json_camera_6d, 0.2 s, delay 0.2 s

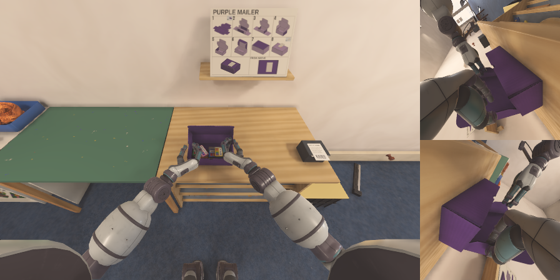R 117 11 778, 5 -76 65, -100 -6 1, 0, tips 21 49 152, 28 65 155, 6 68 150. L -105 41 749, -4 -76 65, -100 5 0, 25, tips 21 -35 153, 30 -81 154, 6 -81 154. Base. Head 0 50. Camera 1543, 0 -64 -77
{"right": {"position": [0.117, 0.011, 0.778], "rotation": [-0.032, 0.648, 0.761, -0.998, -0.056, 0.006], "gripper": 0.000, "thumb": [0.021, 0.049, 0.152], "index": [0.028, 0.065, 0.155], "middle": [0.006, 0.068, 0.150]}, "left": {"position": [-0.105, 0.041, 0.749], "rotation": [0.033, 0.653, 0.757, -0.999, 0.051, 0.000], "gripper": 0.025, "thumb": [0.021, -0.035, 0.153], "index": [0.030, -0.081, 0.154], "middle": [0.006, -0.081, 0.154]}, "base": [0.000, 0.000, 0.000], "head": [-0.001, 0.874]}

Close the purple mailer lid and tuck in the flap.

{"right": {"position": [0.117, 0.011, 0.779], "rotation": [-0.028, 0.647, 0.762, -0.998, -0.056, 0.011], "gripper": 0.000, "thumb": [0.026, 0.076, 0.139], "index": [0.029, 0.042, 0.144], "middle": [0.007, 0.068, 0.151]}, "left": {"position": [-0.123, 0.036, 0.728], "rotation": [0.186, 0.780, 0.597, -0.976, 0.214, 0.024], "gripper": 0.054, "thumb": [0.021, -0.020, 0.153], "index": [0.030, -0.097, 0.154], "middle": [0.006, -0.097, 0.154]}, "base": [0.000, 0.000, 0.000], "head": [-0.001, 0.874]}
